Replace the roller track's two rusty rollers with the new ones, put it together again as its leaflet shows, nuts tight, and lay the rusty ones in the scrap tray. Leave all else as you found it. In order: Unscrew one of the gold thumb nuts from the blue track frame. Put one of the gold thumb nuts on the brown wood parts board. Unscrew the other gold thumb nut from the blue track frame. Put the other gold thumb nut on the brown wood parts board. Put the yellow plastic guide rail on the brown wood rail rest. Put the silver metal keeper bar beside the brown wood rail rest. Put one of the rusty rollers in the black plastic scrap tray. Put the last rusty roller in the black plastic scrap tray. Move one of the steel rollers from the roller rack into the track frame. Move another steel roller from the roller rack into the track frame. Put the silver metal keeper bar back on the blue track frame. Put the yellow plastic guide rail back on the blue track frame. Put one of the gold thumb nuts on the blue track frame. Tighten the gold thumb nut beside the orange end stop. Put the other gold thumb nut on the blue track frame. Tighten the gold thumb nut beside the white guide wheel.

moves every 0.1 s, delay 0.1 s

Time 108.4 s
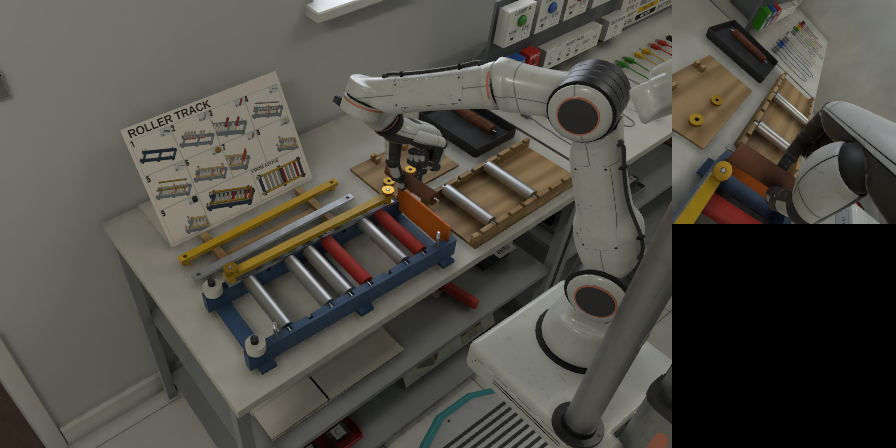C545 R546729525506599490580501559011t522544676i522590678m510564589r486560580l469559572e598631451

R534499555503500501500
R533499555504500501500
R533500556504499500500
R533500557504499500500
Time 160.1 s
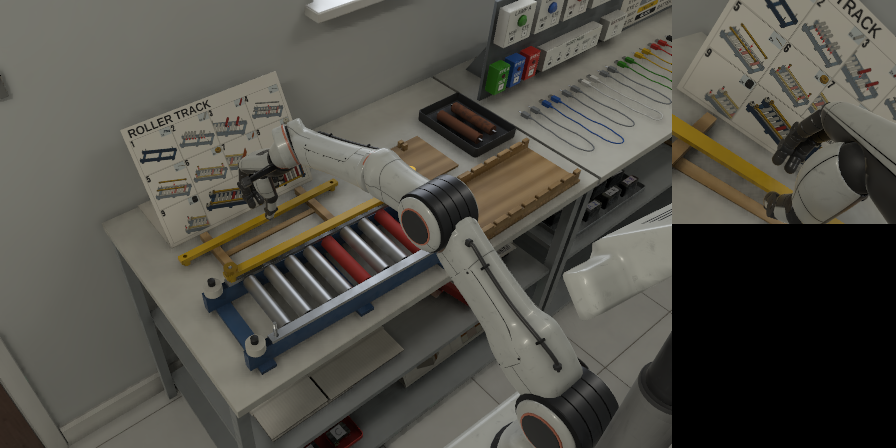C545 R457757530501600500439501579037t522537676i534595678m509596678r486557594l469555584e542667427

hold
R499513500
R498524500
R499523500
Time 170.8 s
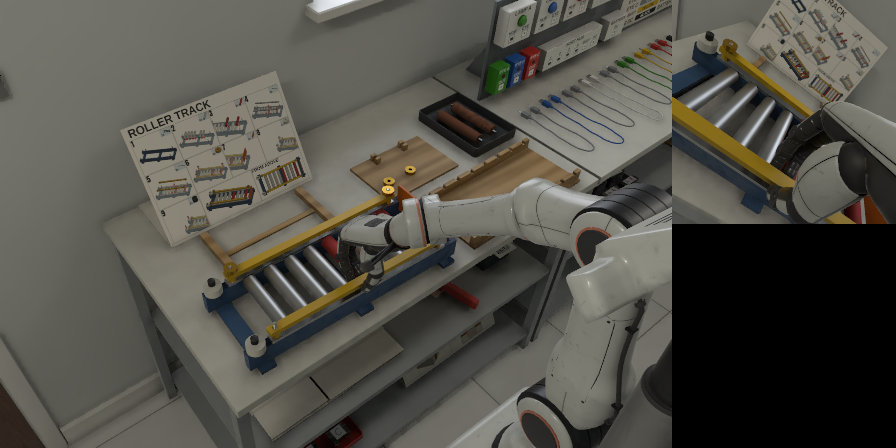C545 R515751466499600500439500579018t522546676i534586677m508585677r485561580l469559573e585625374

Rt500495499i500506500m500506500r500499502l500499502
Rt500490500i500509501m500509501r500500505l500500504
Ri500506501r500497508l500499505
Rt500496501m501505500r500499505l502496506
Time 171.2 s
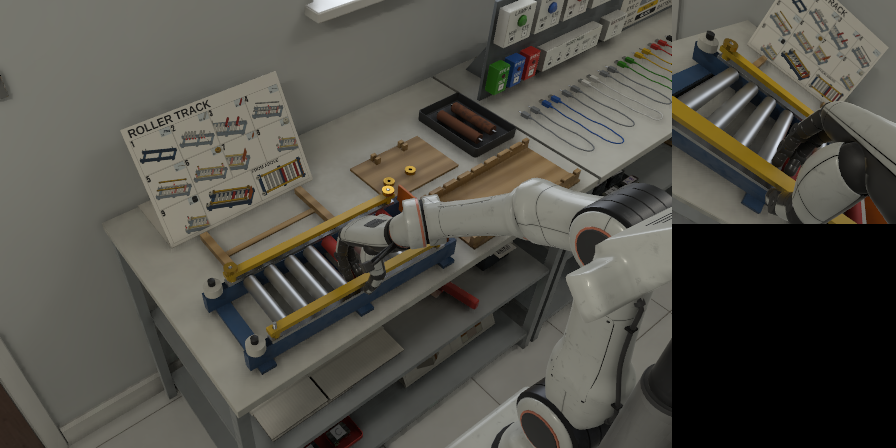C545 R515751466499600500439500579033t521539676i534594678m508593678r485560583l469559576e585625374

R502494501t500501501m501500500r501496506l502497505
R503482506500501500500r500498505l501499505
R506474517500503500500m500499500r500498504
R513478537500506500500r500500503l500500503
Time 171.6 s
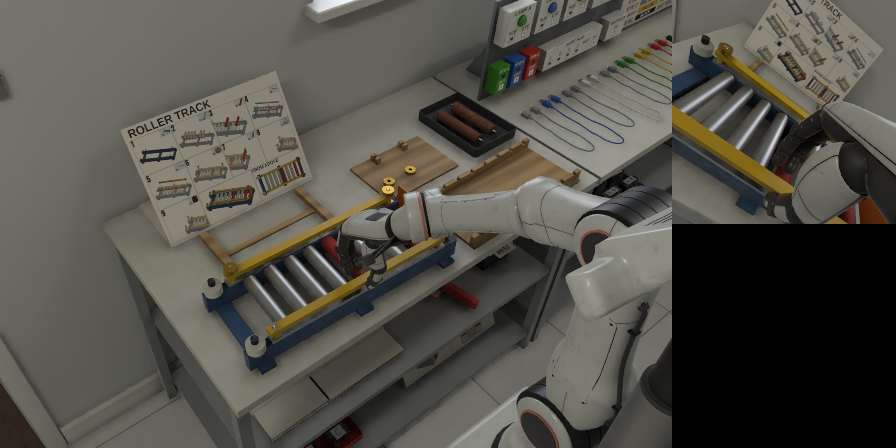C545 R516746468499600500440500580035t521538677i534595678m509594678r486557591l470556582e586625373

R518486553500508500500
R520490561500509500500r500501502
R520491563500509499500
R522494565501509499500
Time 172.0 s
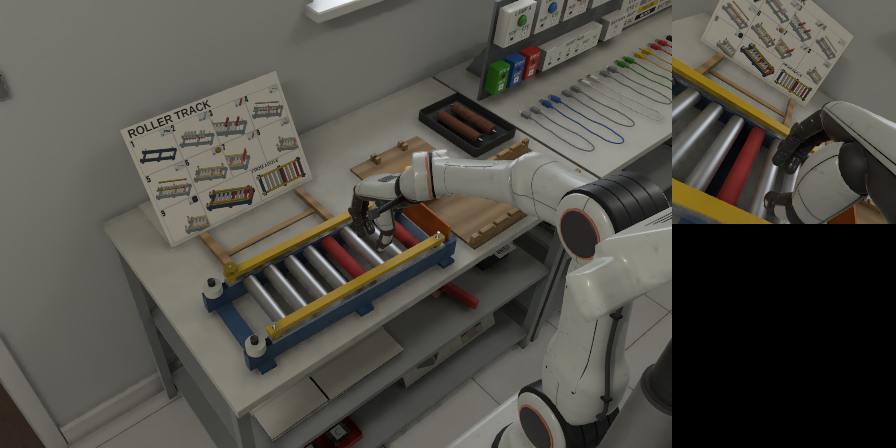C545 R523740491499600499450500586035t522538677i534595678m509594678r486557594l470556584e583626381

R522497563501509499500
R522498563502510499500
R521499563502510500500
R522499563502509500500
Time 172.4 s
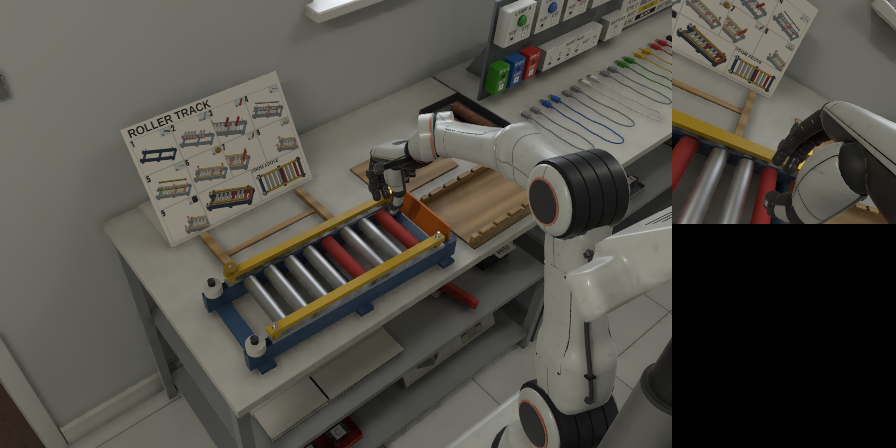C545 R532739519499600498462502593035t522538677i534595678m509594678r486557594l470556585e579631399

R522501562502509499500
R522505561503510499500
R521511558503510500500
R520518556502509500500
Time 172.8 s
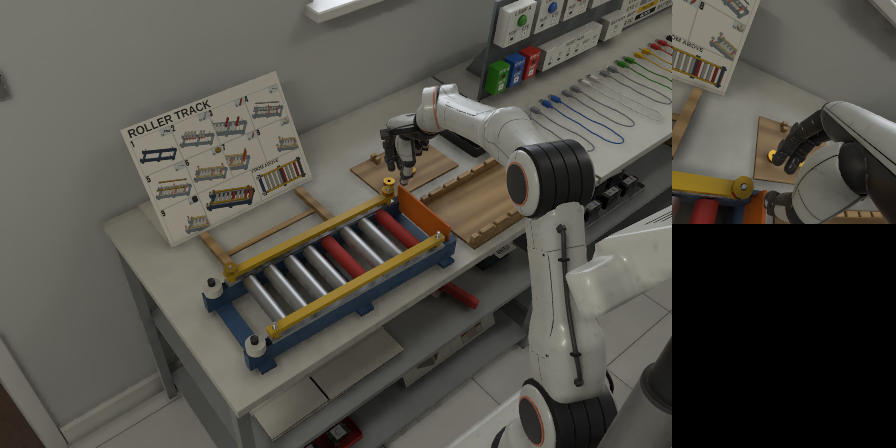C545 R541741545500600498475502597035t522538677i534595678m509594678r486557594l470556585e577641418

R519525556502508499500
R519530553502508499500
R516528546503507500500
R511522535503506500500
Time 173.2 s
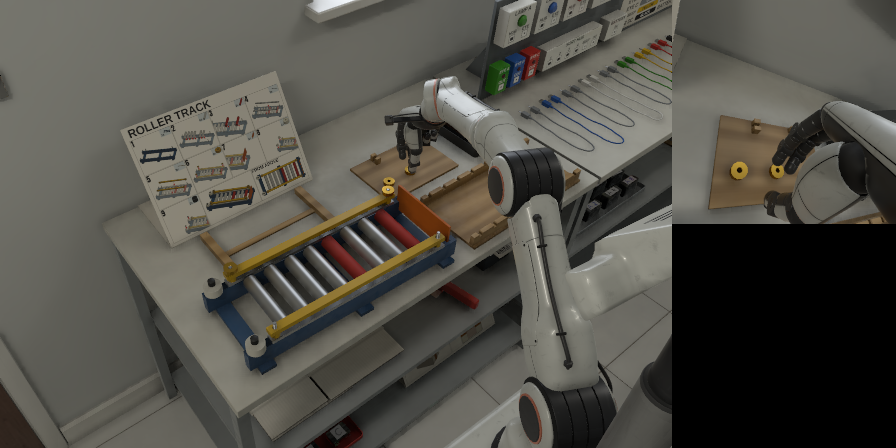C545 R550752569500600497487503599035t522538677i534595678m509594678r486557594l470556585e577659437

R506515522503504499500
R502507509
hold
R499498499
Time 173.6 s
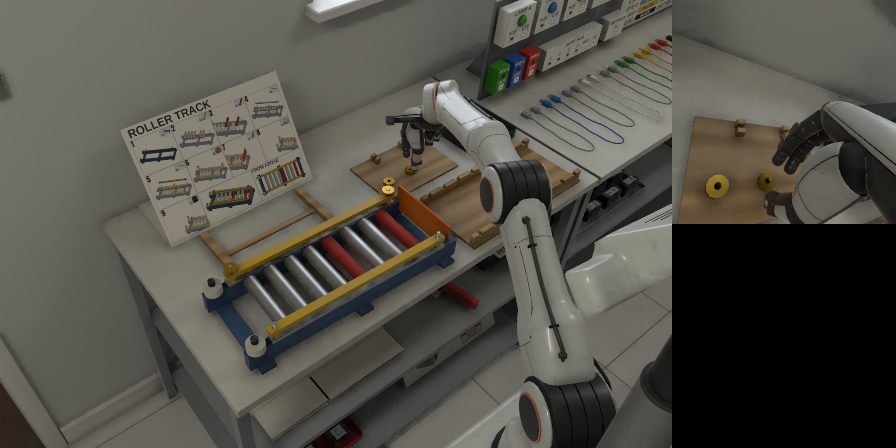C545 R553757577500600499492501600035t522538677i534595678m509594678r486557594l470556585e577672445

R499499499501500500500
R499503500
R497509503
R496515504
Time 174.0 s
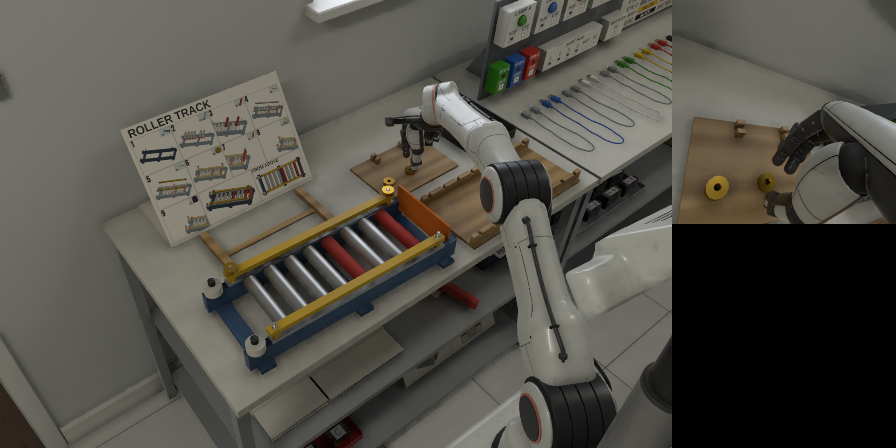C545 R552758578500600500492500600035t522538677i534595678m509594678r486557594l470556585e577671445

R498518503
R500515501
R500511500501500501500
R500507499
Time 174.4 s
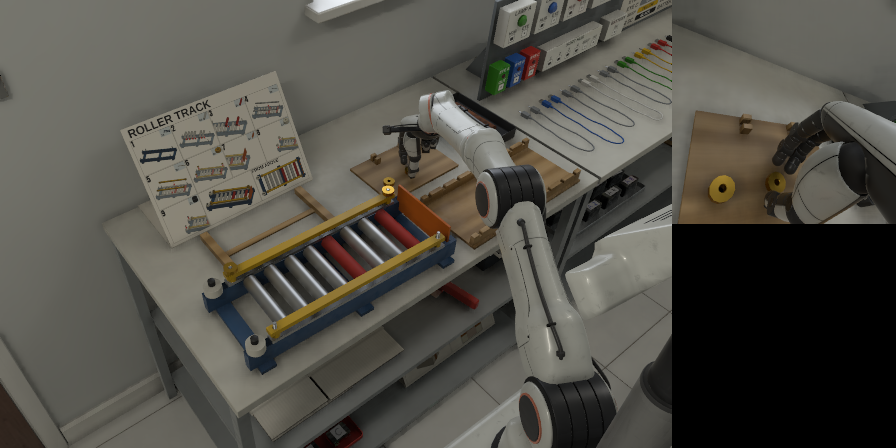C545 R552766579500600500491500600035t522538677i534595678m509594678r486557594l470556585e576676447

R500504499
R500501500t500505500i500496500m500496500
Rt500511500i500490500m500490500
Rt500513500i500488500m500488500
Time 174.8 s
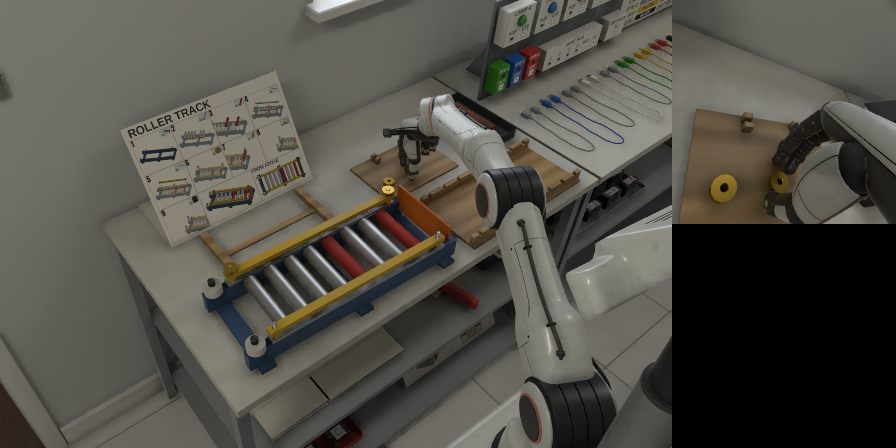C545 R551767580500600500491500600032t521539677i534593678m509592678r486557594l470556585e576677448

Rt500504499i500499500m500499500
Rt500508497i499500499m500498498r500500498l501500498
Rt501514495i499498498m499496497r500500496l501500496
Rt501517495i499494498m499493497r500500496
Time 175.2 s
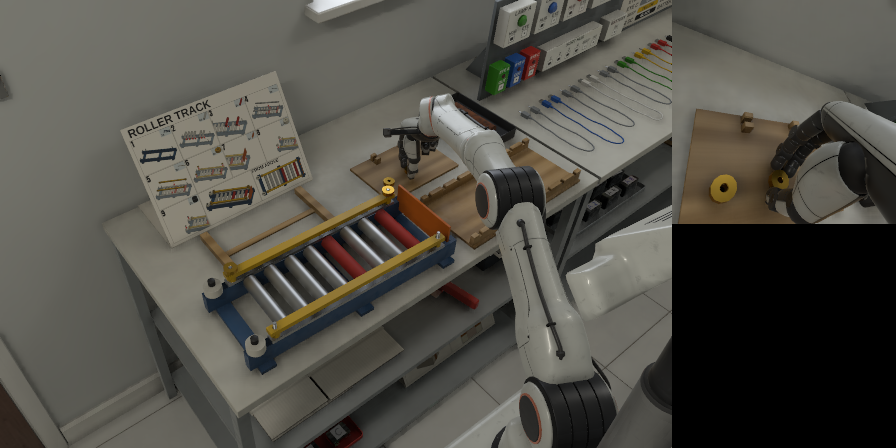C545 R551767580500600500491500600022t522544677i533587678m509588678r486557593l470556583e576677448

Rr500500496l501501496
Ri499494498m500492497r500500496l501501496
Rr500500496
Rr500501496l500501497
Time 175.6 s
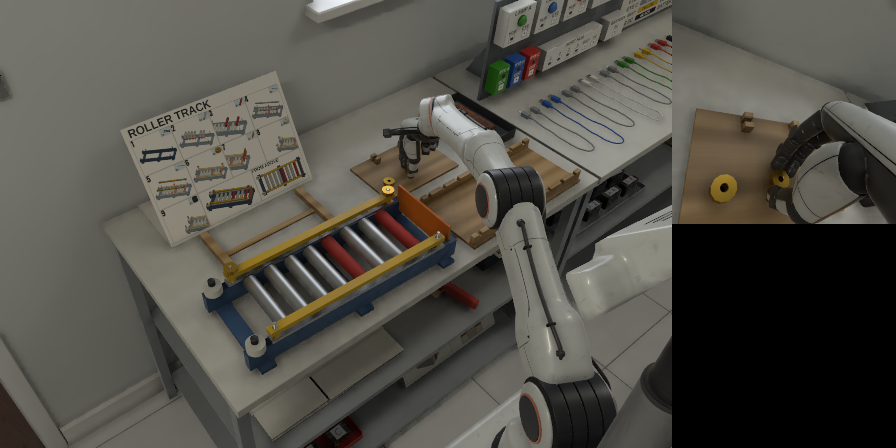C545 R551767580500600500491500600020t522546676i533586677m509588678r486557587l470557578e576677448

Rr500501496l500501497
hold
R500495496501501500500r499501496l500501497
R500483491501504500500
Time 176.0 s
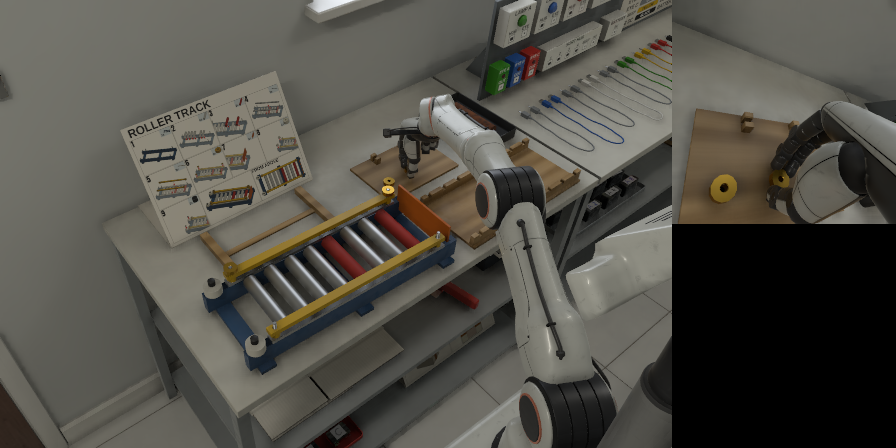C545 R552767580500600500492500600020t522546676i533586677m509588678r486558583l470558575e576677448

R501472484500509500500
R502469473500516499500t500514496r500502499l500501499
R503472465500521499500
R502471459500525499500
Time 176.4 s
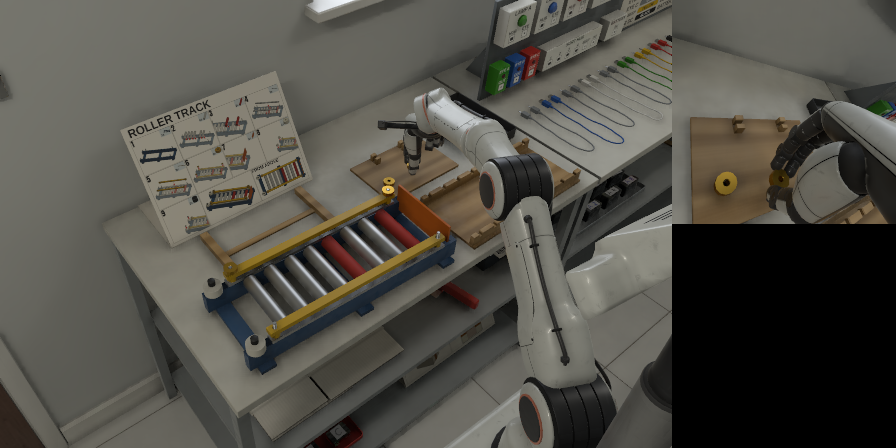C545 R552757571499600501510499600020t522546676i533586677m509588678r486559580l469559573e575665441

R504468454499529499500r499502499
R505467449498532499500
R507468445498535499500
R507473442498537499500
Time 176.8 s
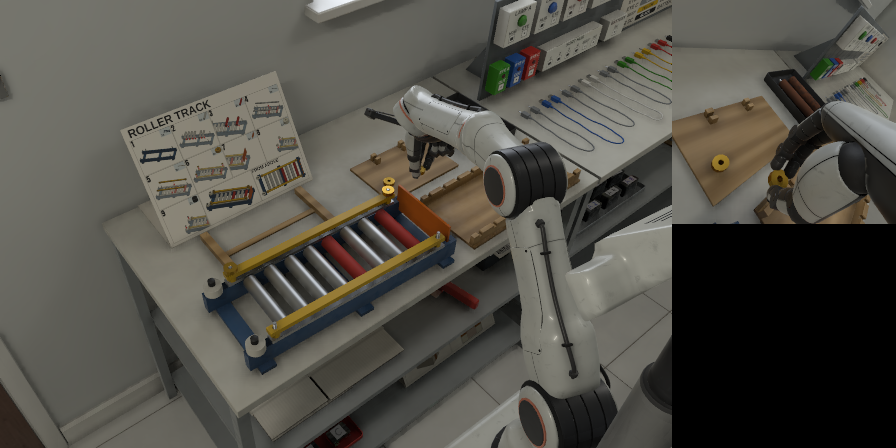C545 R554744551498600502552499585016t521548676i533585677m509586677r485561580l469560572e572649426

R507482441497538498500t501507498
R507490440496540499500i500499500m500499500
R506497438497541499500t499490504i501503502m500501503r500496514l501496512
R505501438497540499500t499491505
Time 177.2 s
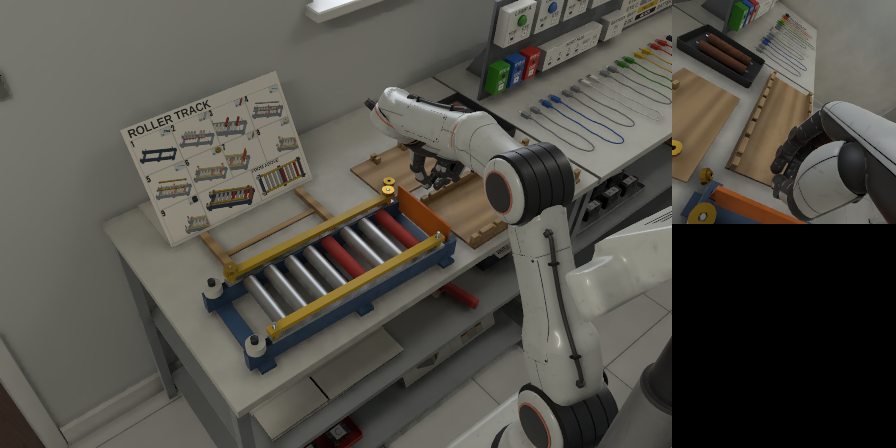C545 R557737526498600503590500543000t522561672i532580676m509580675r485561580l469559573e569641415

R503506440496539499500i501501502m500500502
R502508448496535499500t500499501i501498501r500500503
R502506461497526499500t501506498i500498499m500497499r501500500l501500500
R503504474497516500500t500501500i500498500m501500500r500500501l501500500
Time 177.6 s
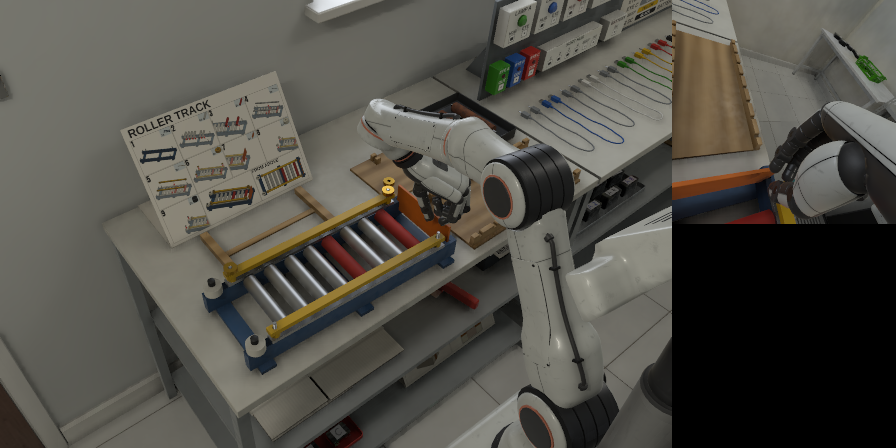C545 R558740502500600503600500491008t521552677i534582678m509581678r486557593l469556584e568640412

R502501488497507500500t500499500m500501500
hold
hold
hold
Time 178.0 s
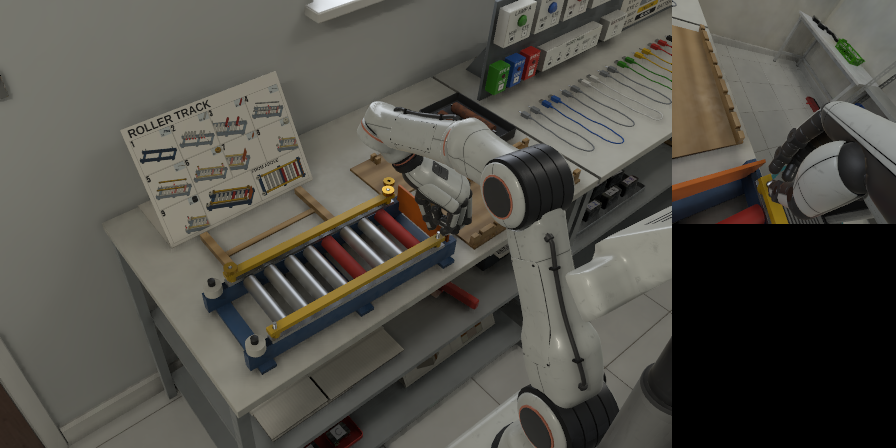C545 R559741497501600501598500481007t521553676i534581678m509581678r486557594l470555584e567640412

R499487500500495500500t500494500i500506500m500505500
R497477501500488500500t500489500i500511500m500511500
R492477502500475501500t500487500i500513500m500512500
R488485504500462500500
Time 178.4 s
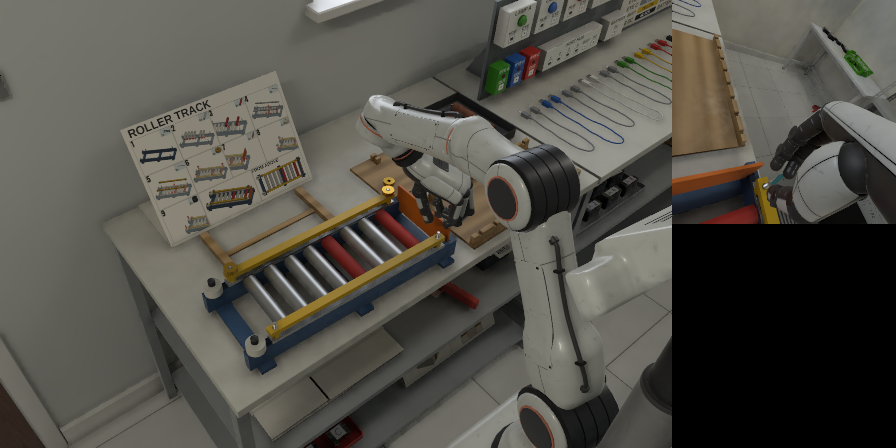C545 R558735498500600500600500494022t521545676i534588678m509589677r486557594l470555584e568638409

R486488504500456500500
R486489504501456500500
R486488504501456501500
R486488503501456501500
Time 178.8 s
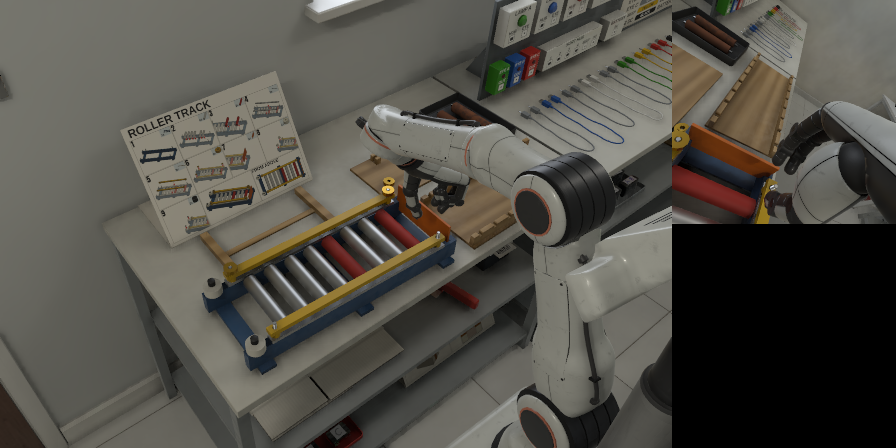C545 R552730501501600499583500556034t521539676i534595678m509594678r486557594l470555584e573631396

R486489504501455501500
R487490504501457501500
R490491504501465501500
R493492502502475502500
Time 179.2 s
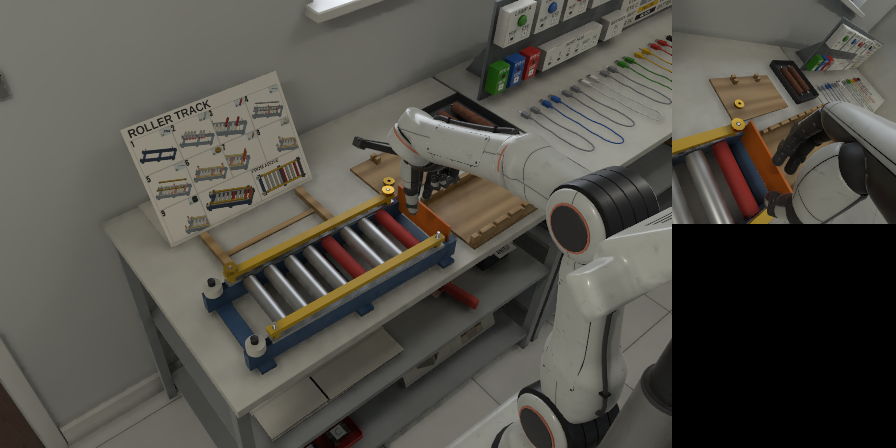C545 R545726503501600499533501595035t521538676i534595678m509594678r486557594l470555584e581627384

R496496501502487502500
R499498500
hold
hold
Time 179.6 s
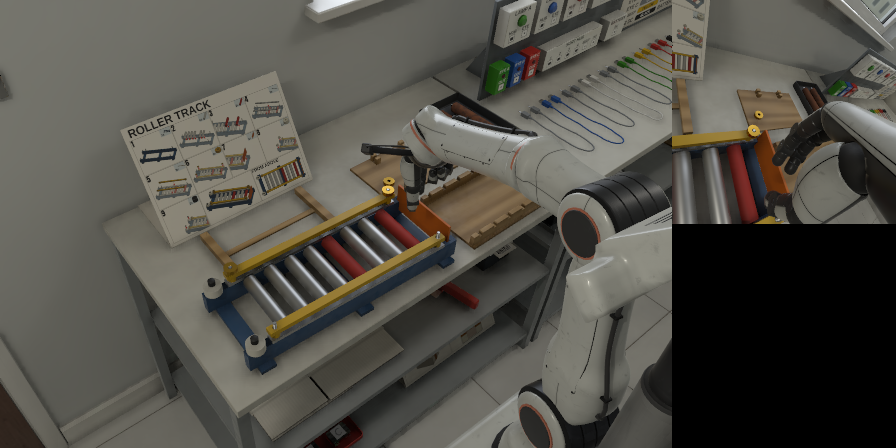C545 R544724503500600500516500599035t521538676i534595678m509594678r486557594l470555584e583626381

B500499500
B505494500
B512484500
B521473500
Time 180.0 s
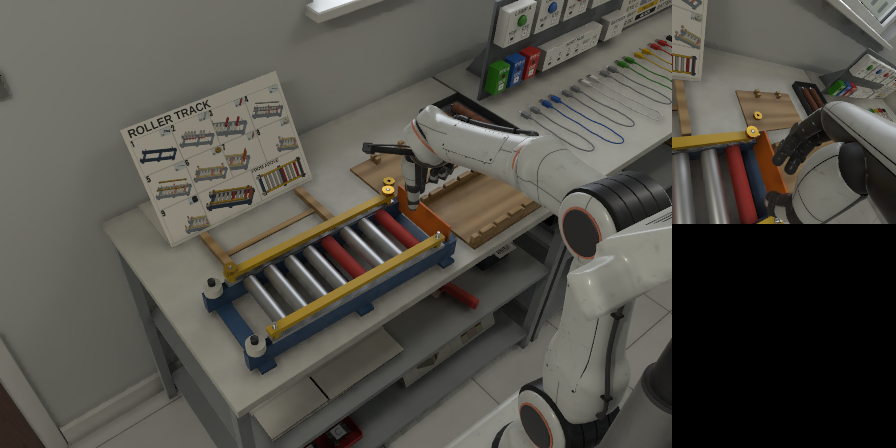C545 R544724505500600501516499599035t521538676i534595678m509594678r486557594l470555584e584626381

B529463500
B534457501
R501500501499500500500 B537453501
B538452500
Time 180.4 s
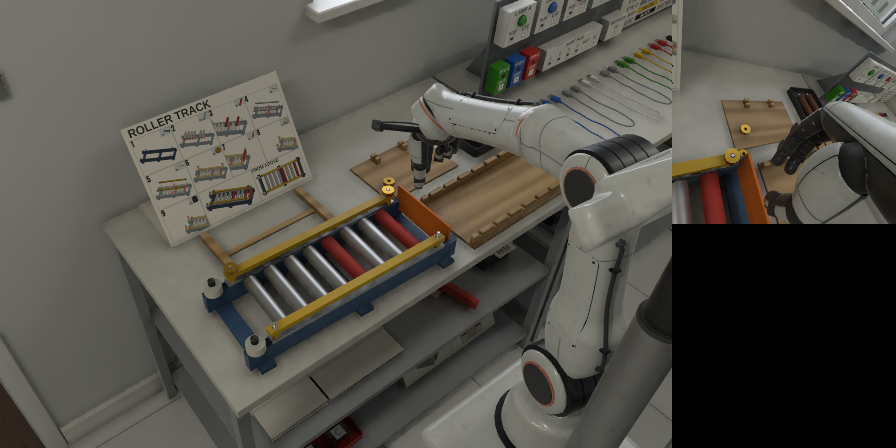C545 R550725525500600501516499599035t521538676i534595678m509594678r486557594l470555584e589626399

B537454500
B533459500
B527466500
B518476500
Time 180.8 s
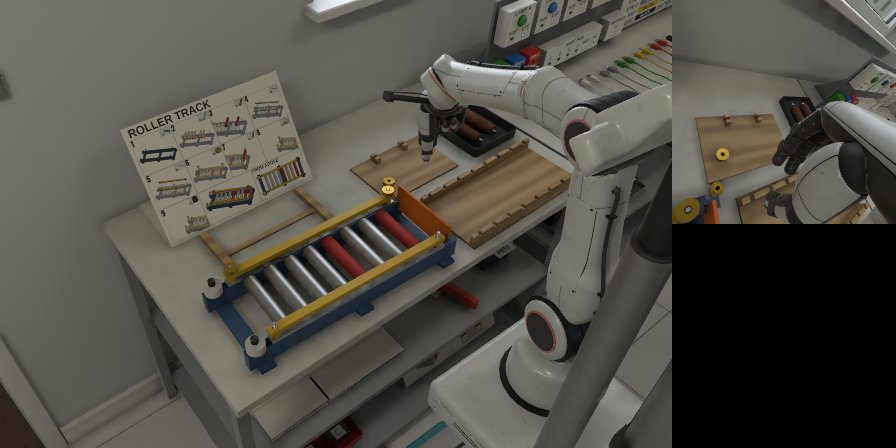C545 R556725549500600500516500599035t521538676i534595678m509594678r486557594l470555584e595626424

B510486500
hold
R499499498
hold
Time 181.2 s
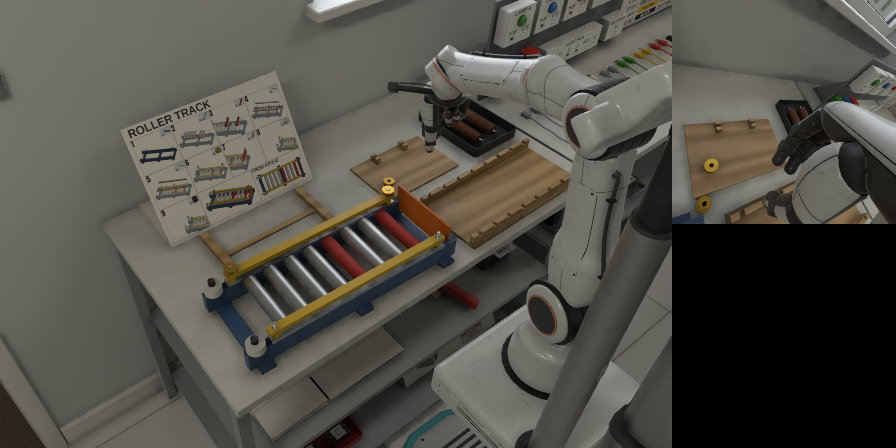C545 R558725555500600500516500599035t521538676i534595678m509594678r486557594l470555584e598626432

hold
hold
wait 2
Rt500494502i499508502m500495497
Rt500478504i497526504m499478480
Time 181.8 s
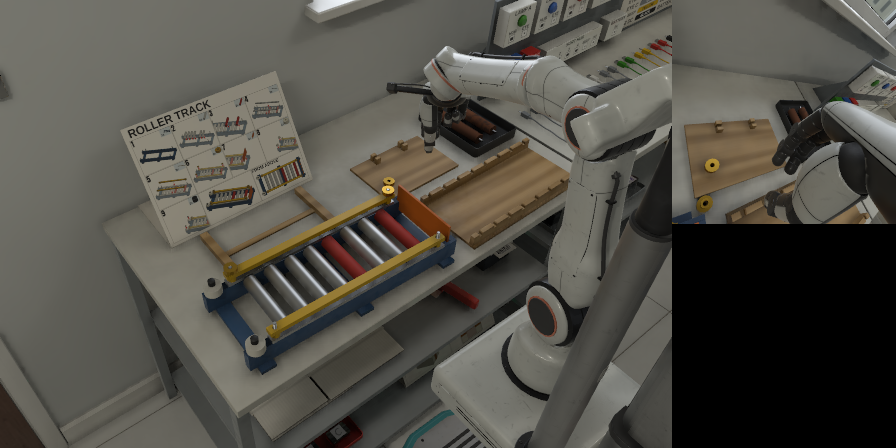C545 R558725555500600500516500599035t521538676i534595678m509594678r486557594l470555584e598626432

Rt500461502i496542501m499471457
Rt500457497i491541496m500474444
Rt501468495i492527494m501489456
Ri493512496m501500475
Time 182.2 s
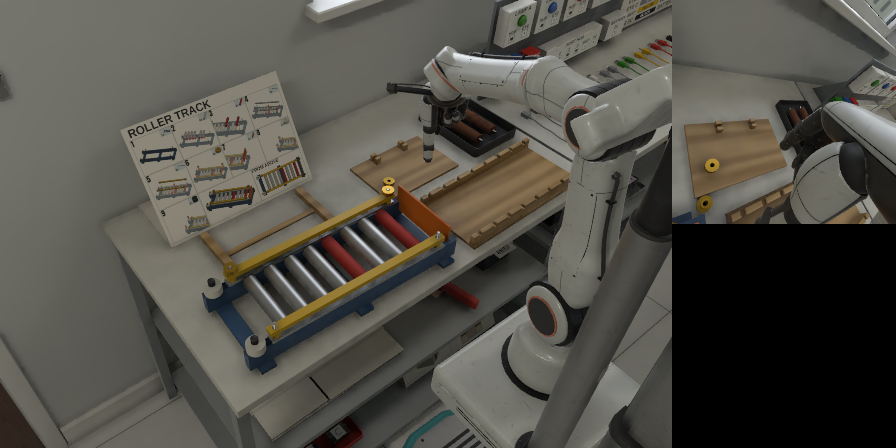C545 R558725555500600500516500599077t521501679i528636680m507563633r486557594l470555584e598626432

Rm501501489
Rm500501494
hold
Rm500500499
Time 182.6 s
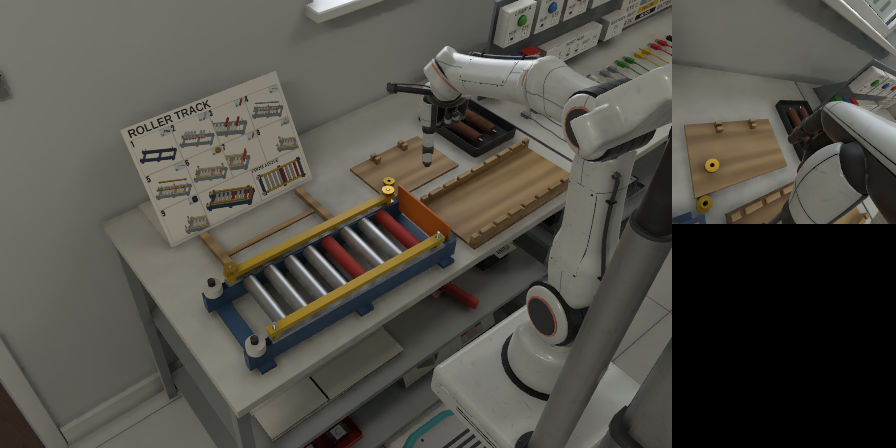C545 R558725555500600500516500599099t522485675i522648676m509562607r486557594l470555584e598626432

hold
Rt500506502i500495502
R499504499500492502500t500511501i500486502
R496511498500482504500t500515501i500482502
R496512498500480505500t499511500
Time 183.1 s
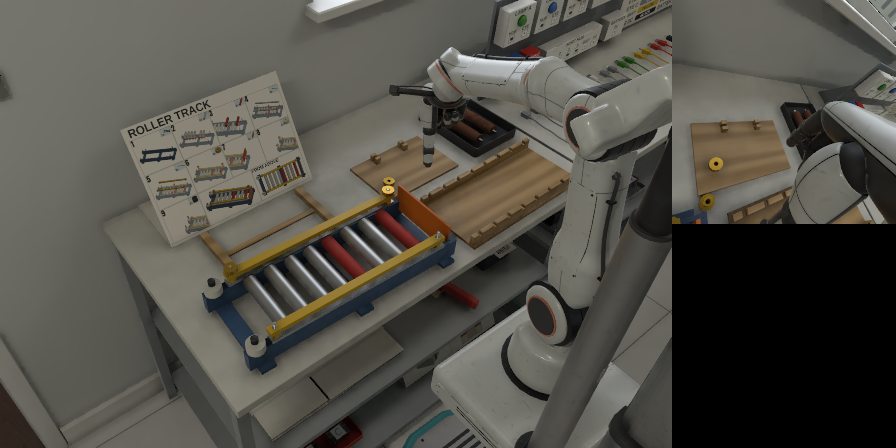C545 R557726554498600500508500600085t522493677i522638679m509562606r486557594l470555584e598626432

R497509499500483505500t499510500i500491500
R498508499500484505500t500512500i500490500
R498508499500485505500t500512500i500490500
R498508499500485505500t500510500i500490500
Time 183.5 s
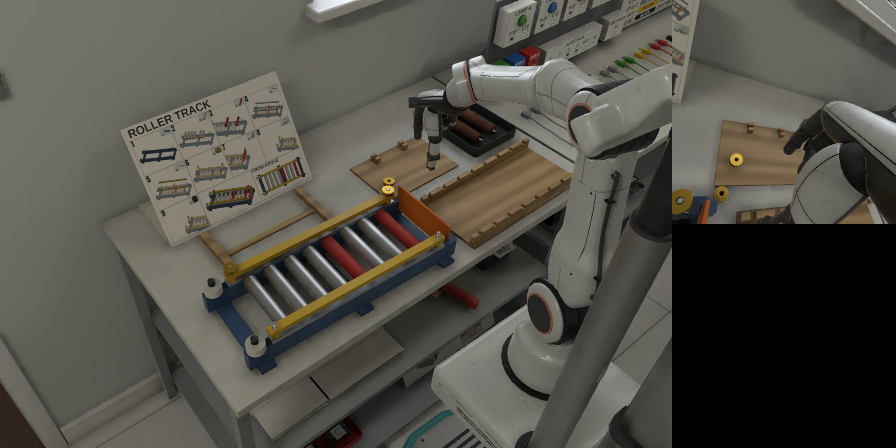C545 R555731554493600498481501598063t521508677i522623678m509562606r486557594l470555584e599626432

R497509499499485505500t500510500i500489500
R497509499499485505500t500509500i500489500
R497508499498484505500t500509500i500488500
R498509499498484505500t500509500i500487500
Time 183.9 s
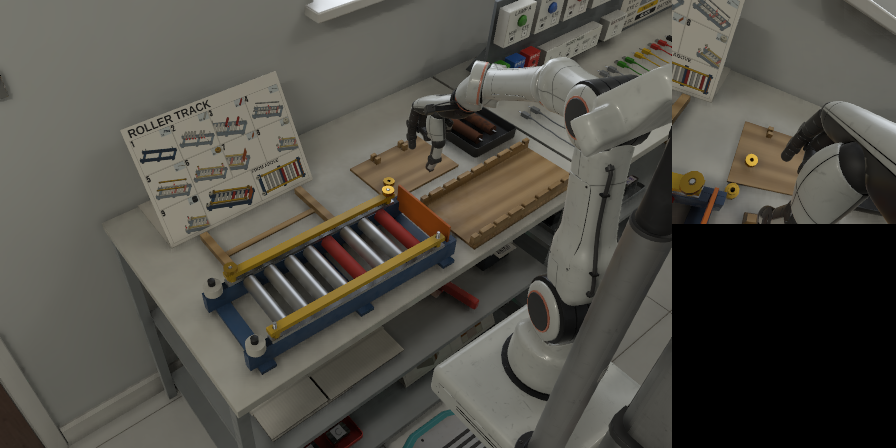C545 R554735553488599494459500591044t521520677i522609678m509562606r486557594l470555584e599627437

R496510500498483505500t500510500i500487500
R494512500497477506500t500510500i500493500
R493514500496472506500t500511500i500495500
R491518500494468506500t500502499i500494499m500500499r500500499
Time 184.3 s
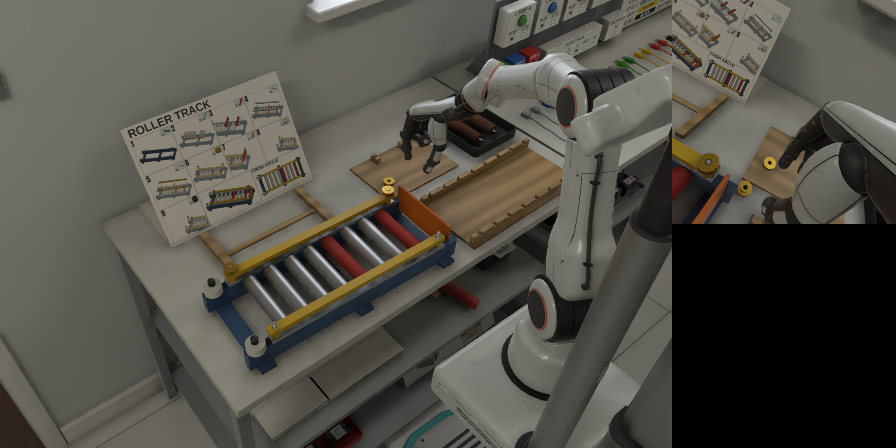C545 R551740553485598486433500574026t521532677i522597679m509562605r486557594l470555584e599630447

R489520500492466506500t500506498i500489497m500500496r500501496l500500498
R489522500491465506500t500500499i499499500m500500501r501500500l500500501
R489522499491465505500t500506499i500497499m500501500r500500499l500500499
R490521498491466503500t501510498i501493498m500500497r500501497l501501497
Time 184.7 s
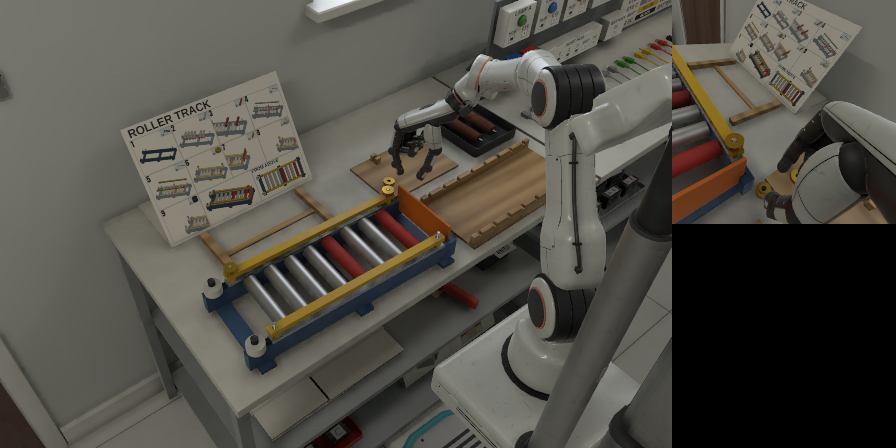C545 R547749552490595469405500532017t522537676i522591678m509561604r486557593l470555584e598642471

R489520498490467501500t500500501i500503500m500500501r500500501l500500501
R489519498491469500500t500498501i500503501m500500502r500500502l500500502
R490516498493474499500t499495502i499508502
R492512497494481499500m500500501
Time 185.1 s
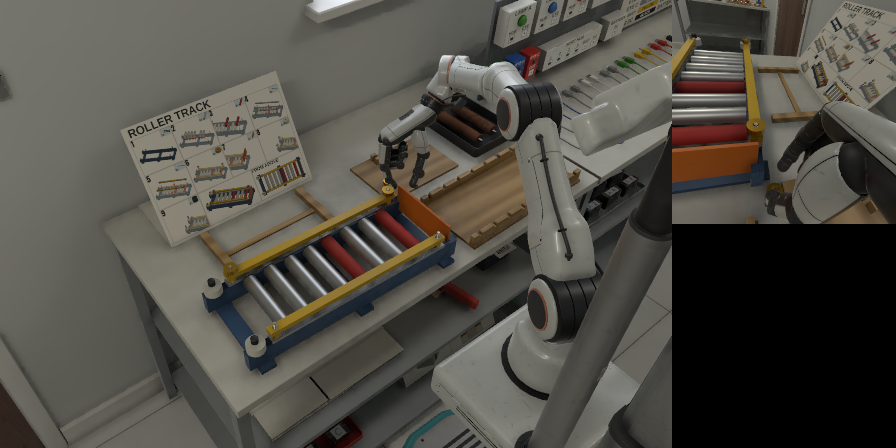C545 R543757551507590458401500484016t522540676i522591677m509562605r486557593l469556584e591663491

R496505498496490499500
R499501499
hold
hold
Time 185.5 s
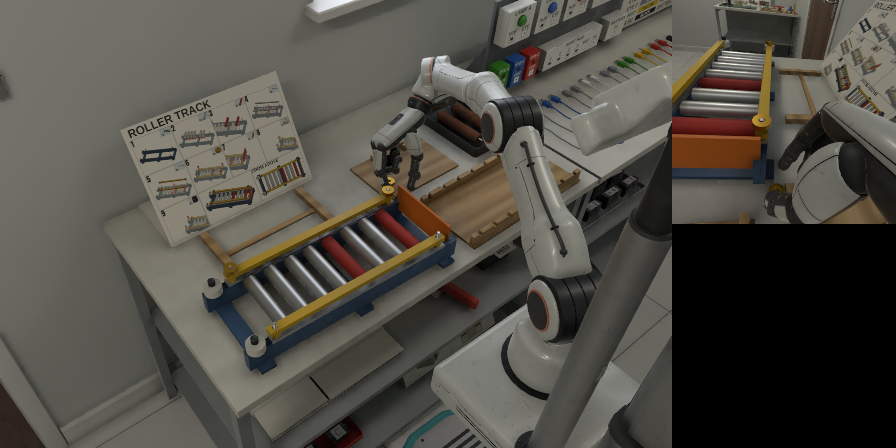C545 R542759551513588455404500471018t521538677i522594678m509562605r486557593l469556585e586674497

hold
hold
R500499498
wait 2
R500499499
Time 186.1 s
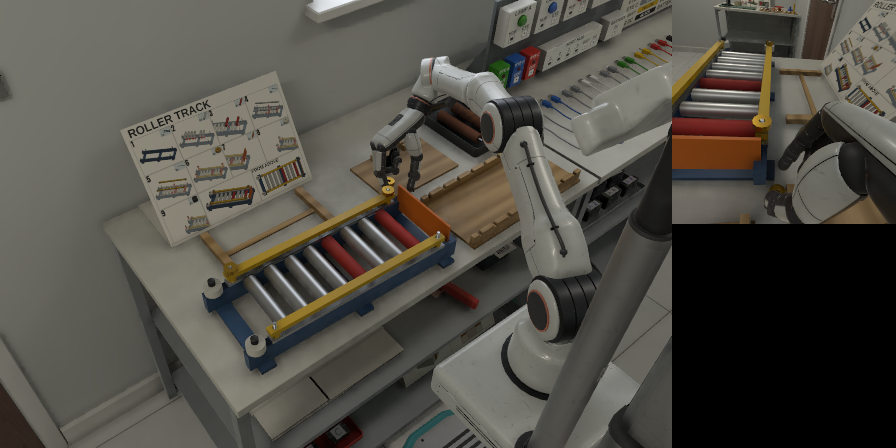C545 R542759550513588455404500472018t521538677i522594678m509562605r486557593l469556585e586674497

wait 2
R501504499500499501500
R501512499
R501518500499500502500
R501518500
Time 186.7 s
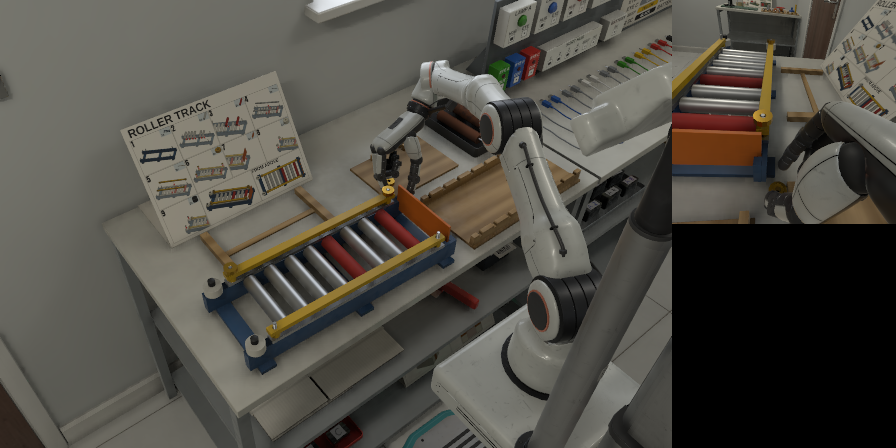C545 R542763550513588455404499471018t521538677i522594678m509562605r486557593l469556585e586675497

R501515500
R500510499500500501500
R500505499
R501503500t500502500i499500500
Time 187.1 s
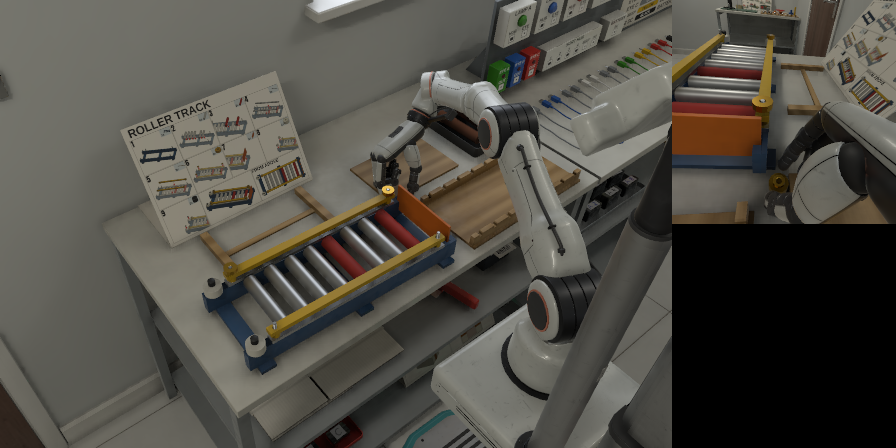C545 R542769550511588453404497471018t522538677i522594678m509562605r486557593l469556585e586680499

Rt499507500i500494500
Rt499512500i501489500
Rt498512500i501488500
Rt498503499i500497499m500500499l501500499
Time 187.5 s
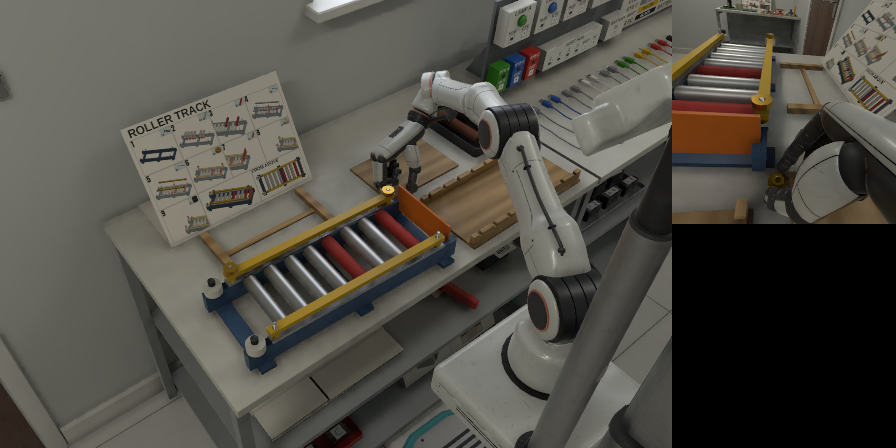C545 R542769551511588454404497471009t524544677i522588679m509562605r486557593l469556585e586680500

Rt498505497i500496497m500500497r500500497l501500497
Rm500500496r500500496l501500496
Rt498510498i501492498m500500495r500500496
Ri501492499m500500496r500501497l500501497
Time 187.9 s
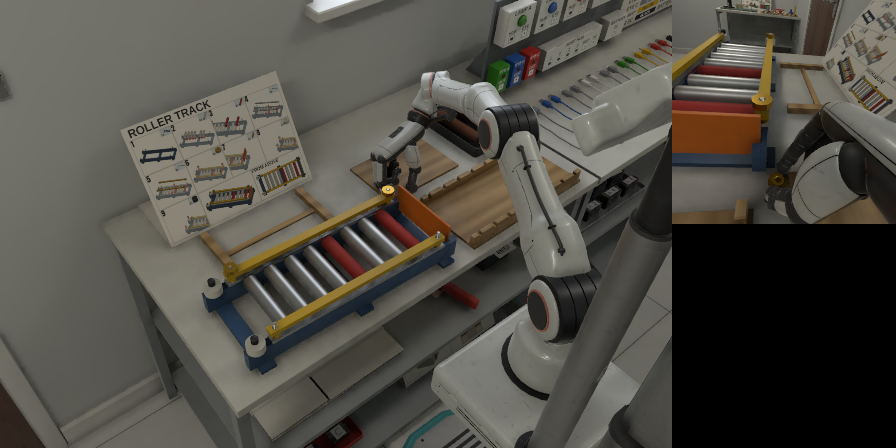C545 R542769551511588454404497471009t524544676i522587677m509562602r486557590l470556581e586680500

hold
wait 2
R500500498
R500497498
R500493498
